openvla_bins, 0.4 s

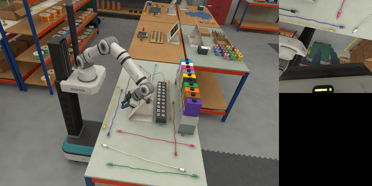R -106 78 1218, -67 45 59, 1 80 -60, 27. Base. Camera 1066, 7 -78 -62

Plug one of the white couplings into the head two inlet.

93 178 111 111 130 160 63 128 128 128
